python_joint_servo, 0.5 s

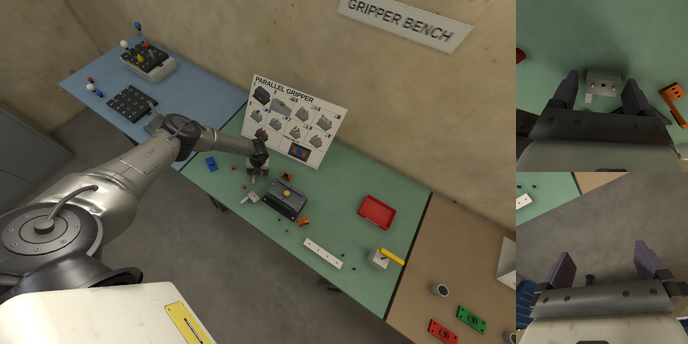R joints -32 104 7 120 88 -62 35, 368 -456 366, 0 0 -100, 0 -100 0, 94. L joints 51 37 -98 58 -103 48 -110, 507 347 28, 0 0 -100, 66 -75 0, 70. Torso joints 631. Base. Head 45 64. Camera 204 44 898, 31 31 -90, 71 -71 0
right.servo_j([-0.553, 1.810, 0.125, 2.098, 1.530, -1.090, 0.618])
right.gripper.move(0.094)
left.servo_j([0.891, 0.641, -1.705, 1.010, -1.804, 0.837, -1.921])
left.gripper.move(0.070)
torso.move(0.631)
base.move(0.000, 0.000, 0.000)
head.move(0.784, 1.119)

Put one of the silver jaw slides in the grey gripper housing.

left.servo_j([0.888, 0.637, -1.705, 1.001, -1.802, 0.834, -1.935])
left.gripper.move(0.038)
base.move(0.000, 0.000, -0.001)
